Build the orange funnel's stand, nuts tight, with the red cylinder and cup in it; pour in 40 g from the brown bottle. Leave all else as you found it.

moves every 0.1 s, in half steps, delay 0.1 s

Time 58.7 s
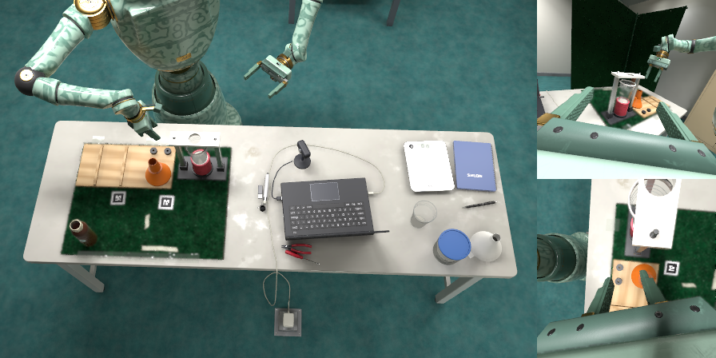C565 R392899483525597505534496406046e309831491 L485884524433497426426500567110e536836616

R463600521492470518500e516530495
R468598521492474518500
R469598522492476518500
R474588522492480518500
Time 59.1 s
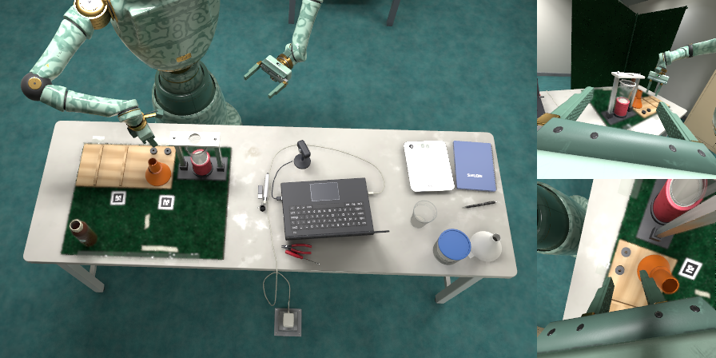C565 R384921487510599504555498416046e313839490 L485884524433497426426500567110e536836616

R480568519491486516500
R486544513494492510500
R494518506498496503500
hold
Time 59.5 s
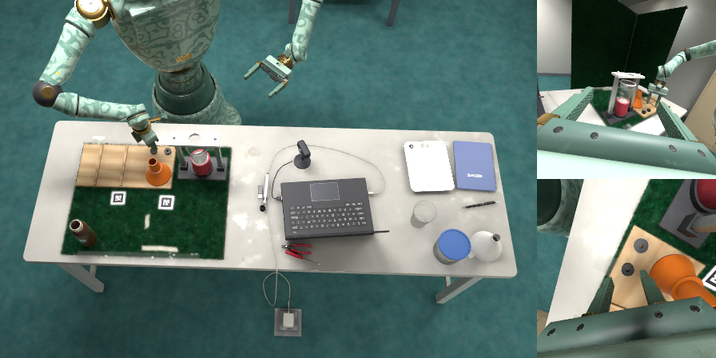C565 R380934491500600500563500422046e317844490 L485884524433497426426500567110e536836616

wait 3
R500498500
hold
R500498500
hold
hold
R499512497500500500497
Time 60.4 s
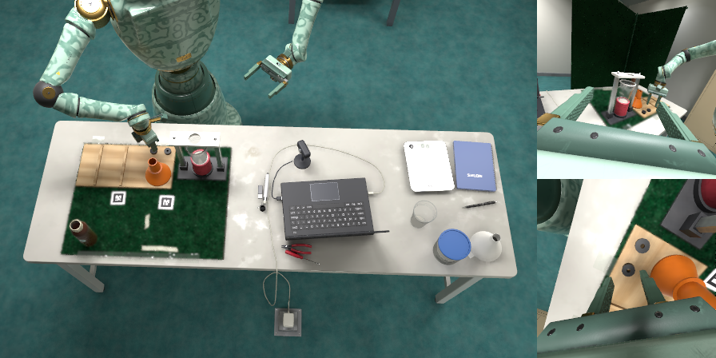C565 R380934491500600500563500422046e317844490 L485884524433497426426500567110e536836616

R498528495
R499542497
R501548498
R500540500
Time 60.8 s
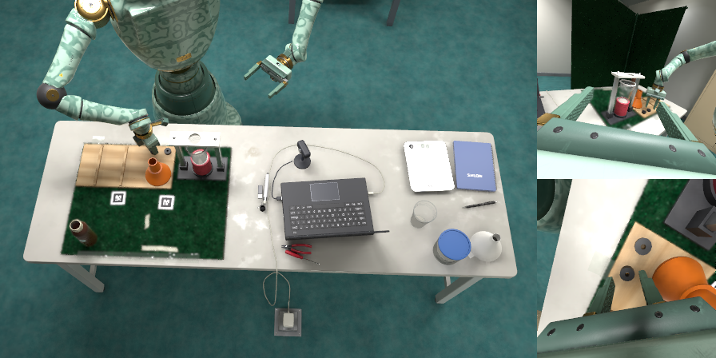C565 R380943490500600501563501422043e319848491 L485884524433497426426500567110e536836616

R500528500498500499500
R499514502
hold
hold
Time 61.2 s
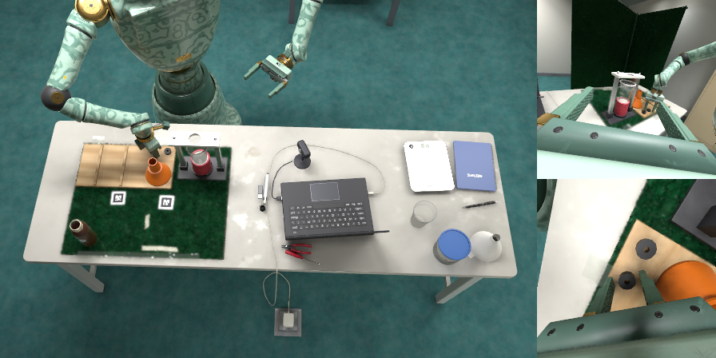C565 R380946490500600500563500422043e320850491 L485884524433497426426500567110e536836616

R500500500500500500460
R500500500500500500460
R500500500500500500460
R499498502500500500490
R499498502500500500490
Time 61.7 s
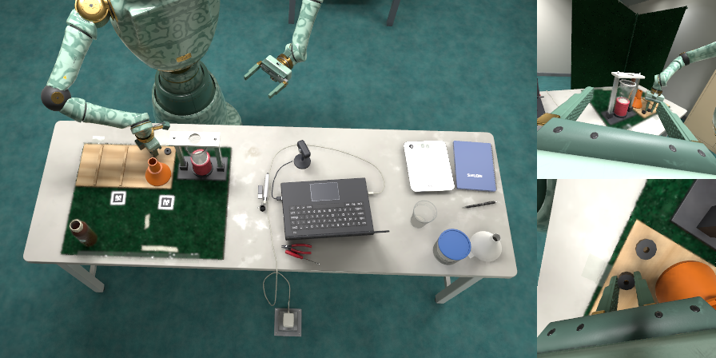C565 R380947490500600500563500422026e320850491 L485884524433497426426500567110e536836616

R500498500500500500490
hold
R500500500
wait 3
R500478500
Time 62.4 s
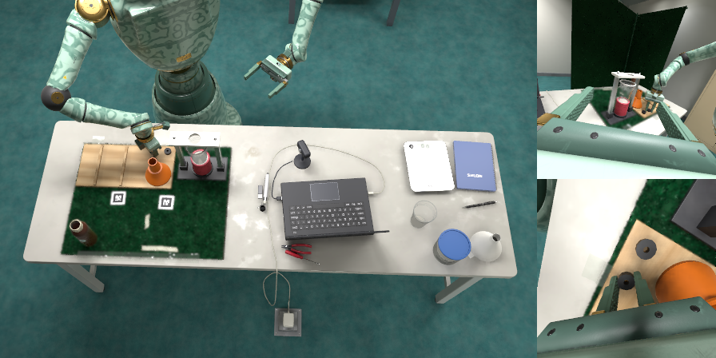C565 R380946490500600500563500422026e320850491 L485884524433497426426500567110e536836616

R501454503500496500500
R508430507500480500500
R516416512500460500500
R526412515499442502500
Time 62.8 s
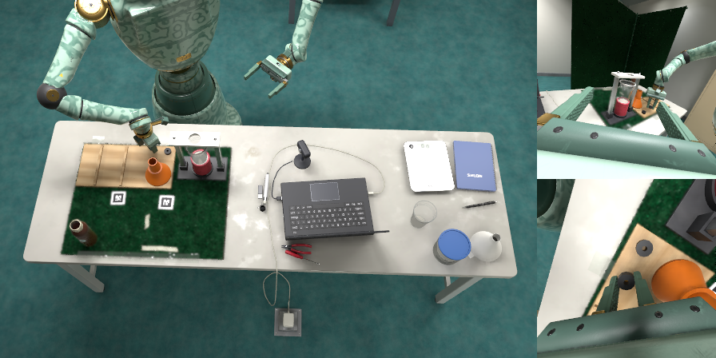C565 R381935491500600500571500430026e318844490 L485884524433497426426500567110e536836616

R535412520499430502500
R543412517500426500500e530456475
R548412513500426500500
R551414508500430500500
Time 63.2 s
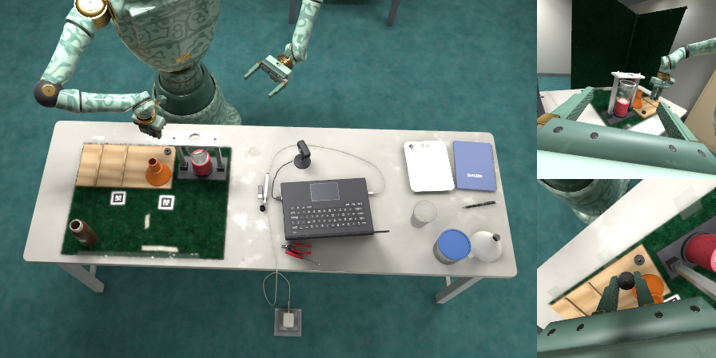C565 R390915494500600500597500474026e323835485 L485884524433497426426500567110e536836616

R555418501500432500500
R560422495500432500500
R565426491498434499500
R569432484498434499500
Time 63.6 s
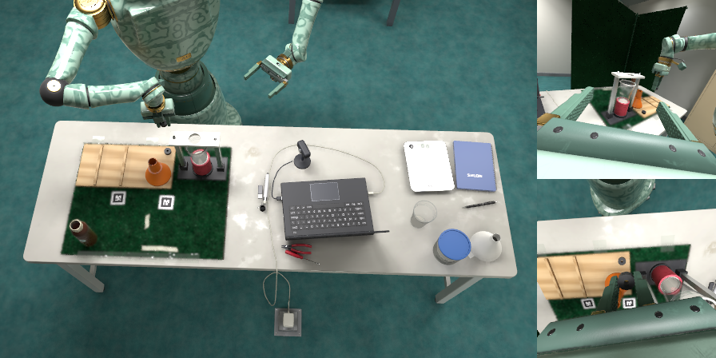C565 R402898493500600500597500526026e335826480 L485884524433497426426500567110e536836616

R575438478500432500500
R580448472500432500500
R583458466499432497500
R583470459499432497500
